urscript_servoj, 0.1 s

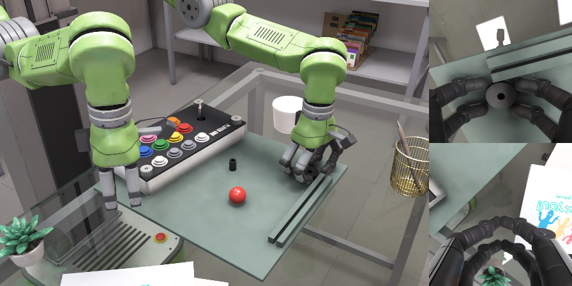R joints 9 -26 86 49 55 -144 91, 461 -262 113, -3 -2 -100, 73 -68 -1, 0, tips 18 -5 147, 18 6 147, -18 6 146, -18 -4 146. L joints -11 42 17 27 148 103 -131, 650 87 8, 0 0 -100, -34 -94 0, 33, tips 19 24 130, 18 -24 131, -18 -24 131, -18 24 131. Torso joints 664. Base. Camera 871 -600 551, -47 69 -55, 84 55 -2
servoj([0.1514, -0.4557, 1.5096, 0.8594, 0.9681, -2.5108, 1.5844]) # right
rq_move(255) # right
set_thumb([0.018, -0.005, 0.147]) # right
set_index([0.018, 0.006, 0.147]) # right
set_middle([-0.018, 0.006, 0.146]) # right
set_ring([-0.018, -0.004, 0.146]) # right
servoj([-0.1922, 0.7329, 0.2940, 0.4733, 2.5753, 1.8047, -2.2937]) # left
rq_move(189) # left
set_thumb([0.019, 0.024, 0.130]) # left
set_index([0.018, -0.024, 0.131]) # left
set_middle([-0.018, -0.024, 0.131]) # left
set_ring([-0.018, 0.024, 0.131]) # left
set_torso([0.664])
set_base([0.000, 0.000, 0.0000])

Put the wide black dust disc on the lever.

set_thumb([0.018, 0.006, 0.142]) # right
set_index([0.018, -0.008, 0.140]) # right
set_middle([-0.018, -0.006, 0.140]) # right
set_ring([-0.018, 0.009, 0.140]) # right
servoj([-0.1919, 0.7320, 0.2892, 0.4738, 2.5788, 1.7975, -2.2907]) # left
